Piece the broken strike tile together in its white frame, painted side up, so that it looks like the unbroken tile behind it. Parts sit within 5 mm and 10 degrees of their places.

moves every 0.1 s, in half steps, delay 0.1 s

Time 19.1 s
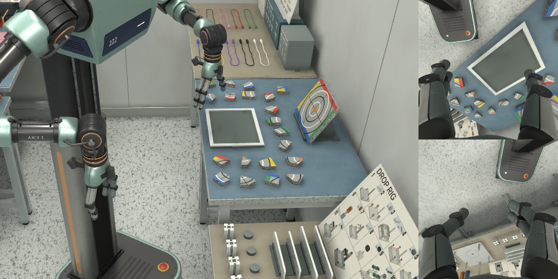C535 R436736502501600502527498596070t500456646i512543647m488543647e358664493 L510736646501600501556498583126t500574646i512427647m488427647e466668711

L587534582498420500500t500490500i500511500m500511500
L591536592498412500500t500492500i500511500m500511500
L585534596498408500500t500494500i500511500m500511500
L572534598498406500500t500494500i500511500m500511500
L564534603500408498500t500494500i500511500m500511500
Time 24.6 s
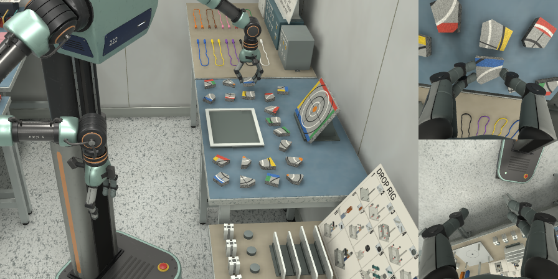C535 R436735502501600502527498596070t500456646i512543647m488543647e358664493 L548762725502600501401502484038t500528645i512472647m488473646e486657714

L455496378498564502500
L457498378498564502500
L457498378498564502500
L457498382498562500500
L457498380498564500500
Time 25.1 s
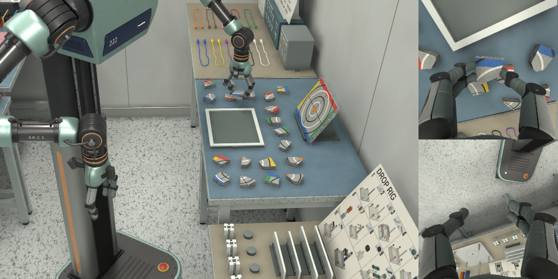C535 R437735502501600502527498596070t500456646i512543647m488543647e358664493 L536762692501600499411501545038t500528645i512472647m488473646e482650718

L457498382500564500500
L459498381500564500500
L459498381500564500500
L459498383500562502500
L459498385500560502500
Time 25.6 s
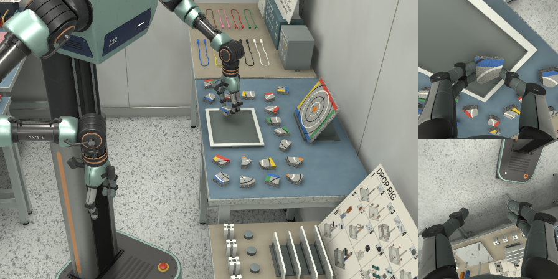C535 R436735502501600502527498596070t500456646i512543647m488543647e358664493 L526762664501600499445501583038t500528645i512472647m488473646e470668711

L463502393498556500500
L470506415500546500500
L477510440500534500500
L485510463500520500500
L494506485500510500500
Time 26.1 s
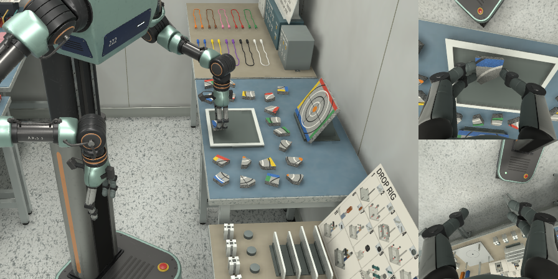C535 R436736502501600502527498596070t500456646i512543647m488543647e358664493 L517763641500600499484501599038t500528645i512472647m488473646e452691686

L499502496
hold
hold
hold
hold
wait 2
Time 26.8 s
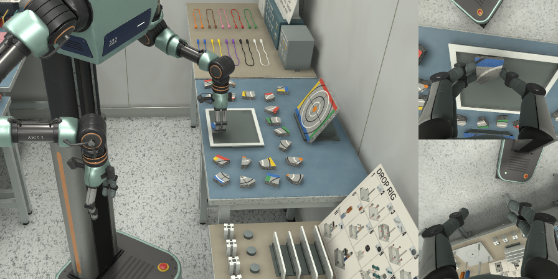C535 R436735502501600502527498596070t500456646i512543647m488543647e358664493 L517764641500600499485501599038t500528645i512472647m488473646e452692685

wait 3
L504498501500504500500
L508500501500508500500
L506504501
L502508502500504500500
L500510502
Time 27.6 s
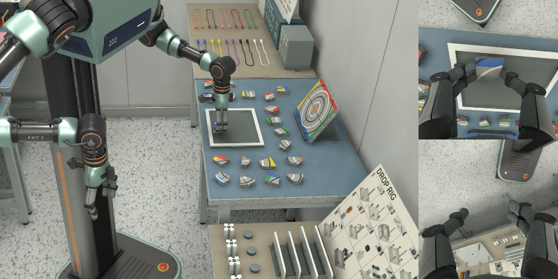C535 R436735502501600502527498596070t500456646i512543647m488543647e358664493 L518764641500600499488501599038t500528645i512472647m488473646e453692684

L500510500
L500510500
L498510500
L498510500
L498508500
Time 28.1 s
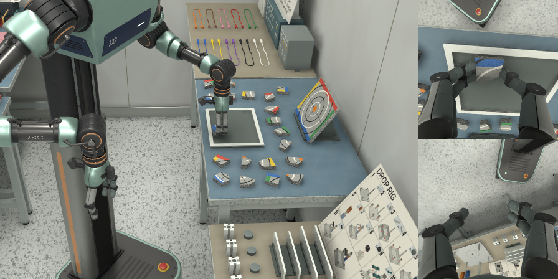C535 R436735502501600502527498596070t500456646i512543647m488543647e358664493 L518767641500600499489501599038t500528645i512472647m488473646e452693683

L498504502
L498504502
L498504502
hold
hold
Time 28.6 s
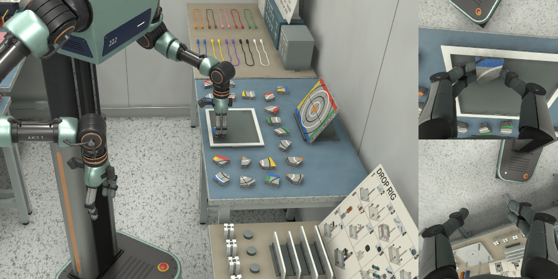C535 R436735502501600502527498596070t500456646i512543647m488543647e358664493 L518769641500600499489501599038t500528645i512472647m488473646e452693682

hold
Lt500494499i500505499m500504500
Lt500499500i500501500m500501500
L498498502t500501500i500499500m500499500
L498496502t500503500i500497500m500497500
L500484502t500504500i500496500m500496500
L503472496t500507500i500493500m500493500
L515470478500504500500
L533474452500510500500m500495500
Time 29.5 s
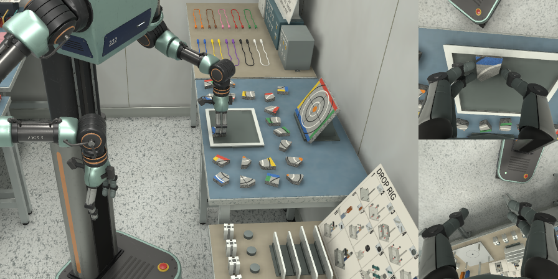C535 R436735502501600502527498596070t500456646i512543647m488543647e358664493 L518765640500600499489501599050t500534646i512467647m488468646e453693682

L558484422500518500500t500502500
L574494400500524500500
L581498389500526500500
L582498387500526500500m500499500
L579498388500526500500
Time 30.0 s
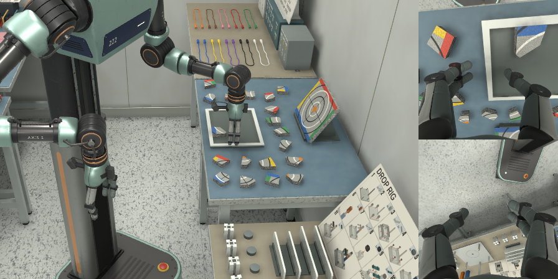C535 R436735502501600502527498596070t500456646i512543647m488543647e358664493 L532763620500600499505501600056t500537646i512464647m488464646e462702658

L577498392498526500500
L579498390498526498500
L579498392498524498500
L568502407500522500500
L558506422500518500500
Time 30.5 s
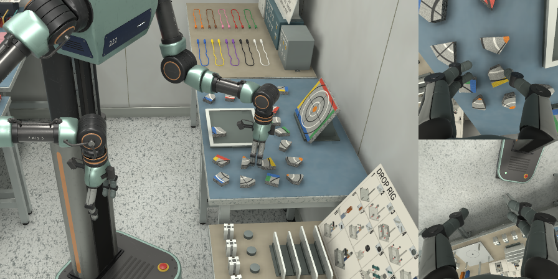C535 R436736502501600502527498596070t500456646i512543647m488543647e358664493 L552763591499600499528502596057t500537646i512464647m488464646e483698629

L538510449498512498500
L523510469498508498500
L508506489
hold
hold
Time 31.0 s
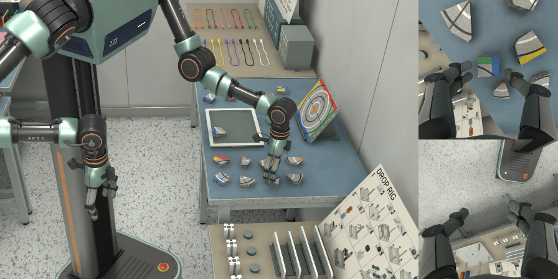C535 R436736502501600502527498596070t500456646i512543647m488543647e358663492 L562765577499600499538501592057t500537646i512464647m488464646e496690618

hold
hold
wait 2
L499500504
hold
L499498504
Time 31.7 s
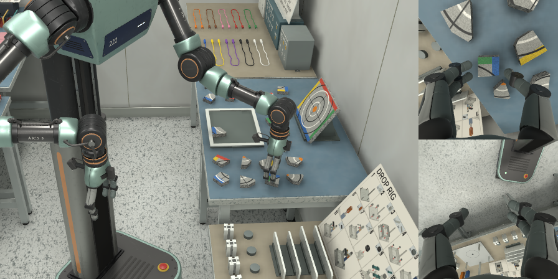C535 R436736502501600502527498596070t500456646i512543647m488543647e358664492 L562766577499600499538502592057t500537646i512464647m488464646e496690618

hold
hold
hold
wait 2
L500514502
L500528502
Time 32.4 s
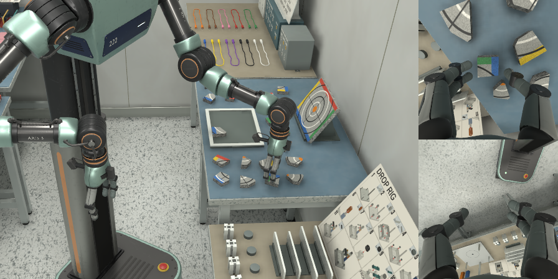C535 R436736502501600502527498596070t500456646i512543647m488543647e358664492 L562766577499600499538502592057t500537646i512464647m488464646e496690618

L499528504
L499518504
L500508502
hold
hold
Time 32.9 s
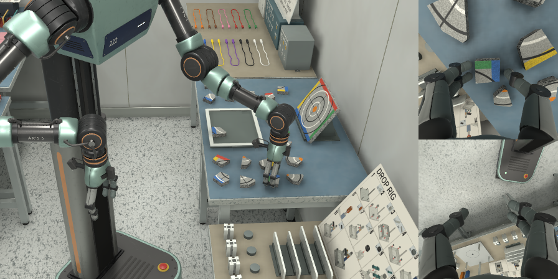C535 R436736502501600502527498596070t500456646i512543647m488543647e358664492 L562771577499600499538502592057t500537646i512464647m488464646e498689618

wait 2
Lt500496500i500504500m500504500
Lt500488500i500512500m500512500
Lt500488500i500512500
Lt500498500i500501500m500501500
Lt500497498i500502499m500501499
Lt500492497i500505498m500505498
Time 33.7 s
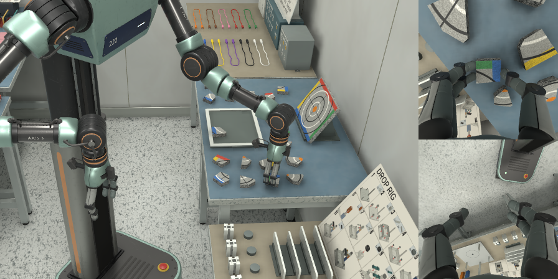C535 R436736502501600502527498596070t500456646i512543647m488543647e358664492 L562771577499600499538502592043t500530646i512471647m488470647e498689618

Lt500489497i500508498m500508498
Lt500491498
Lt500490498i500509498m500508499
hold
Lm500508499
L499494504
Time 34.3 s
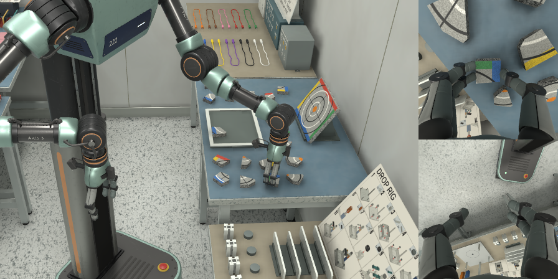C535 R436736502501600502527498596070t500456646i512543647m488543647e358664492 L562771577499600499538502592040t500528645i512472646m488472646e498689618

L499476504
L495458505500498500500
L483452520498480500500
L466458541500458500500
L444474566500432500500
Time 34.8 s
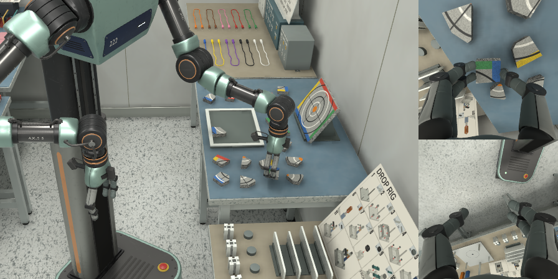C535 R437736502501600502527498596070t500456646i512543647m488543647e358664492 L560764580500600498529502596040t500528645i512472646m488472646e494691620

L429490584500412500500
L421500595500402502500
L421500595500400502500
L419500595500398500500
L419500595500398500500
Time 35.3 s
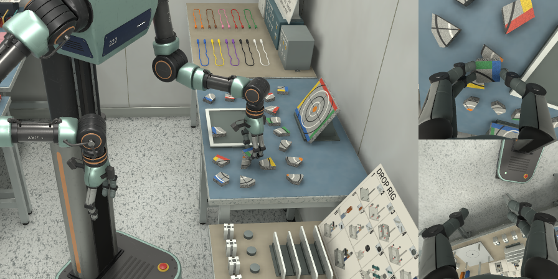C535 R436736502501600502527498596070t500456646i512543647m488543647e358664492 L542761602501600498451502587040t500528645i512472646m488472646e473701637

L421498593500400500500
L424500592500402502500
L431504583500410502500
L443508570500424502500
L460510549500448500500
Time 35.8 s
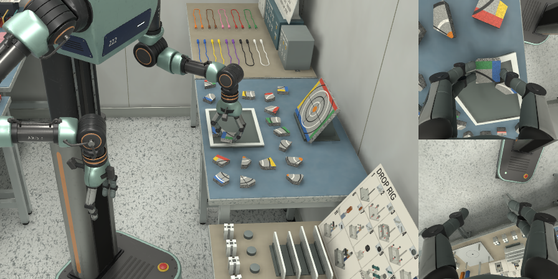C535 R436735502501600502527498596070t500456646i512543647m488543647e358664493 L524762625502600499403502522040t500528645i512472646m488472646e454701662

L475510531500468500500
L488506512500484500500
L495500505
hold
hold
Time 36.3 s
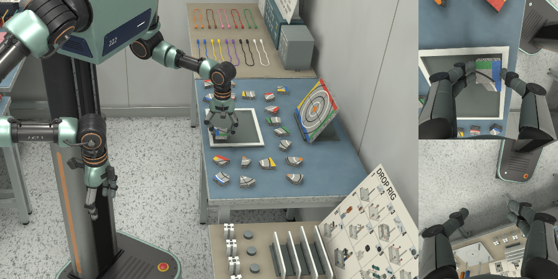C535 R436735502501600502527498596070t500456646i512543647m488543647e358664493 L519764630502600500400502501040t500528645i512472646m488472646e450698670

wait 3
L500500500
L500502498
L500504498502500500500
L500508500
L498510500
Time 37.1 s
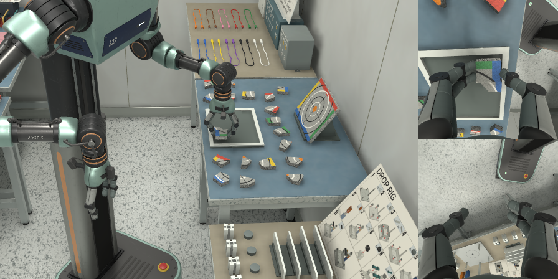C535 R436735502501600502527498596070t500456646i512543647m488543647e358664493 L520765630502600500400502501040t500528645i512472646m488472646e450698669

L498512500
L500510500
L500510502
L496508501
L492504501
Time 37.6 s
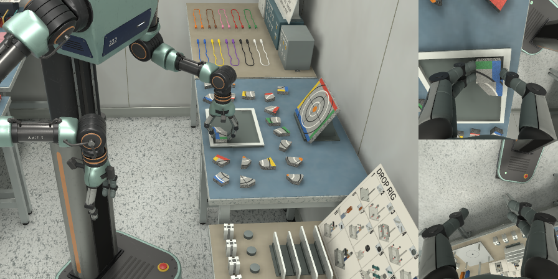C535 R436735502501600502527498596070t500456646i512543647m488543647e358664493 L520767630502600501400502501040t500528645i512472646m488472646e450698668

L488500500
L492500501m500509498
L496502501
L500502500
hold
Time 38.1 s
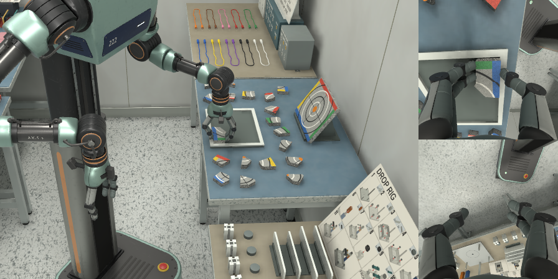C535 R436735502501600502527498596070t500456646i512543647m488543647e358664493 L518769630502600501400502501040t500528645i512472646m488472646e448698667

hold
hold
Lt500494499i500505499m500505499
Lt500499500i500501500m500501500
Lt500501500i500499500m500499500
L498496502t500502500i500497500m500497500
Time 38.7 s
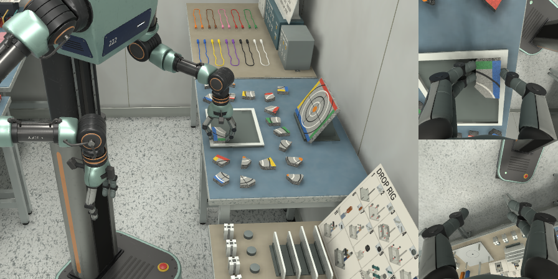C535 R436735502501600502527498596070t500456646i512543647m488543647e358664493 L518769629502600501400502501041t500529646i512471647m488471647e448698667

L498486502t500503500i500496500m500496500
L501474504500502500500t500507500i500494500m500494500
L513472510500518500500t500512500i500489500m500489500
L525476520500538500500i500490500
L542486531498562500500t500507500
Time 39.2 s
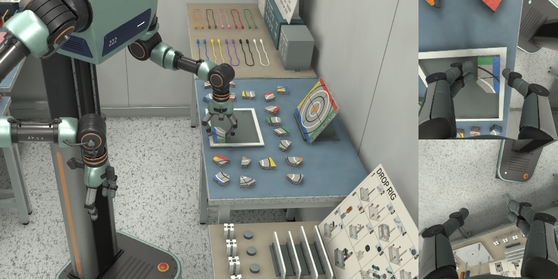C535 R436736502501600502527498596070t500456646i512543647m488543647e358664493 L519764630502600501400502510059t500538646i512463647m488463647e451698671

L555496541500582500500
L560500545500592500500
L560500543500592500500
L560498543500594500500
L560498543500594500500
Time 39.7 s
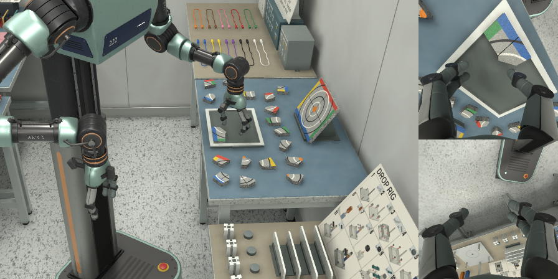C535 R436735502501600502527498596070t500456646i512543647m488543647e358664493 L534763640502600499434502575068t500543646i512458646m488458647e467694682

L560498545500594500500
L560498543500592500500
L560498543500594500500
L560498543500596500500
L558498543500594500500
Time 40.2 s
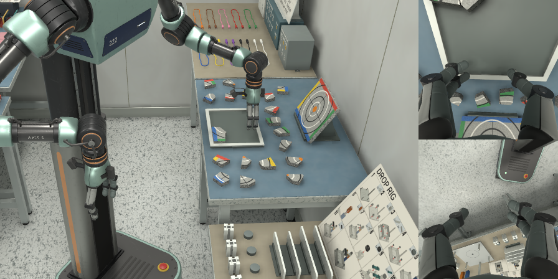C535 R436735502501600502527498596070t500456646i512543647m488543647e358664493 L549763650500600498503502600068t500543646i512458646m488458647e478690686

L560498545500594500500
L560498543500594500500
L560500543500594498500
L551504538500582498500
L542508533500570498500
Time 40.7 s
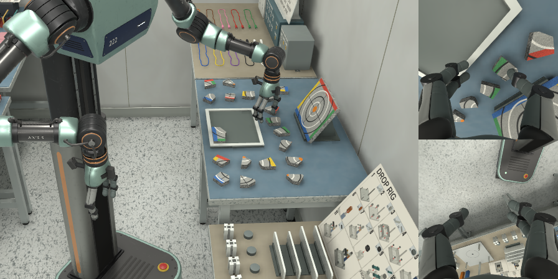C535 R436735502501600502527498596070t500456646i512543647m488543647e358664493 L565763661498600498575503566068t500543646i512458646m488458647e491687684

L529508523500550498500
L516508513502530498500
L505506507502514500500
hold
hold
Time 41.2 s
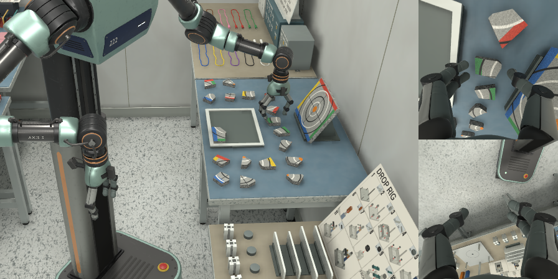C535 R437735502501600502527498596070t500456646i512543647m488543647e358664493 L572766666498600499595502531068t500543646i512458646m488458647e498686680

L498498500
hold
hold
hold
L498496498
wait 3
